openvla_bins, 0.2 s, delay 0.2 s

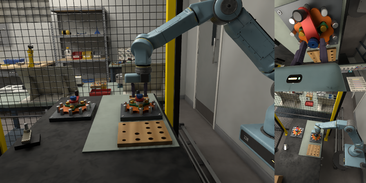R 28 10 834, 2 96 27, 100 -4 6, 38. Base. Camera 318, -3 -96 -27

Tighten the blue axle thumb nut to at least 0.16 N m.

127 127 131 127 94 119 134 128 128 128
